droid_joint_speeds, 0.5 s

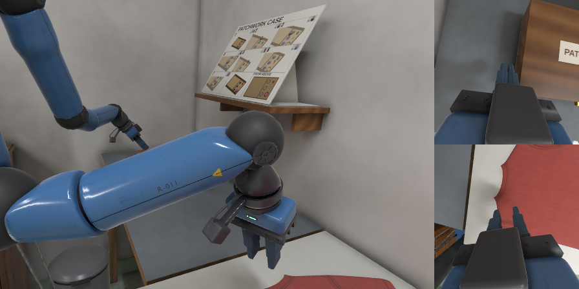R joints 3 18 95 14 -99 -41, 590 -186 138, 25 23 -94, 67 -74 -1, 28. L joints 76 25 67 35 -73 -65, 337 744 74, 61 18 -77, 28 -96 0, 5. Torso joints 705. Base. Camera 418 -552 420, 20 95 -24, 98 -20 6

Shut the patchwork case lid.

[0.00, 0.00, 0.00, 0.00, 0.00, 0.00, 0.71, 0.23, -0.12, 0.58, 0.08, -0.48, 0.09, 0.92, 0.000, 0.000, 0.000, 0.000]
